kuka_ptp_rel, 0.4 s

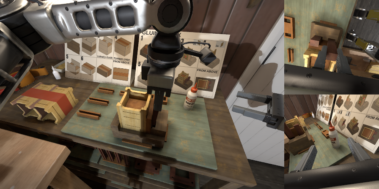R joints 13 40 4 101 108 -69 121, 474 -223 145, 41 89 -20, 91 -42 0, 75. L joints 102 22 -84 109 104 -96 -2, 358 32 194, 0 0 -100, -100 0 0, 23. Torso joints 431. Base. Head 14 42. Camera 121 20 431, 72 18 -67, 24 -97 0

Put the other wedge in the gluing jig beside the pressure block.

L: PTP_REL {A1 -1.29, A2 0.14, A3 -0.90, A4 0.75, A5 -1.54, A6 1.02, A7 0.27}
L: GRIP(0.0)
